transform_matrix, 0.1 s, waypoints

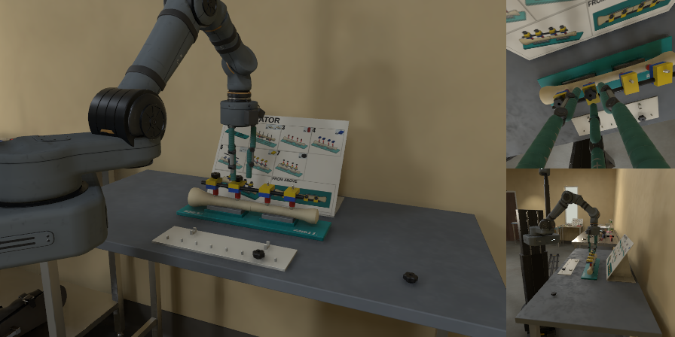R 534 270 984, 0 0 -100, 92 -39 0, 42. Base. Camera 109 -679 1273, 43 87 -26, 90 -44 2
matrix: 0.387 0.922 0.002 0.534 0.922 -0.387 0.001 0.270 0.001 0.001 -1.000 0.984; gripper: 0.042
base: 0.000 0.000 0.000

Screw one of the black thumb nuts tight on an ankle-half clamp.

matrix: 0.384 0.923 0.002 0.533 0.923 -0.384 0.001 0.269 0.002 0.001 -1.000 0.994
